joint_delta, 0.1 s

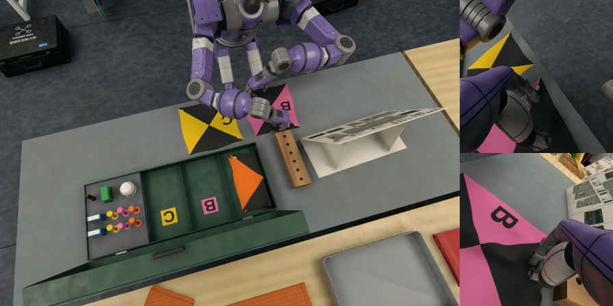R joints 103 24 -56 84 87 -79 -35, 564 3 15, 0 1 -100, 7 100 1, 1, tips 16 42 122, 21 56 124, 4 59 125, -13 54 122. L joints 116 30 -77 123 87 -71 -2, 377 -36 29, 1 12 -99, 5 99 12, 53, tips 15 -12 124, 21 -81 125, 4 -80 125, -12 -80 122. Torso joints 257. Base. Camera 1042 -327 1022, -37 8 -93, 26 96 -2

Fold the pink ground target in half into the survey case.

R500500500500500500500499t500502500i500498499r500500500 L476547517523506528476495t500498500i500502500m500502500r500504500 B500500500
